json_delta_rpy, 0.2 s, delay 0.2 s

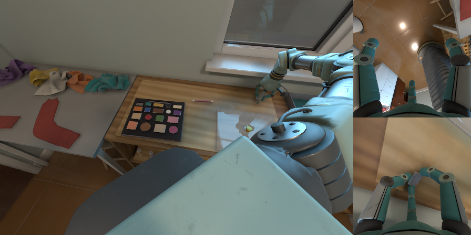R 272 -738 27, 0 0 -100, 74 68 -1, 28, tips 0 -9 146, 26 12 147, -25 12 146. L 425 509 343, -1 0 -100, 70 -71 0, 142, tips 0 82 147, 71 -41 147, -71 -41 147. Base. Head -34 54. Camera 84 -41 599, 48 -32 -81, -56 -83 0

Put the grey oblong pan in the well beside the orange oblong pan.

{"right": {"position": {"x": 12.4, "y": 20.9, "z": 17.5}, "rotation": {"roll": 0.2, "pitch": -0.1, "yaw": 3.8}, "grip": 0.09, "thumb": {"thumb_x": 0.0, "thumb_y": 1.0, "thumb_z": 0.7}, "index": {"index_x": -1.1, "index_y": 0.3, "index_z": -0.1}}}
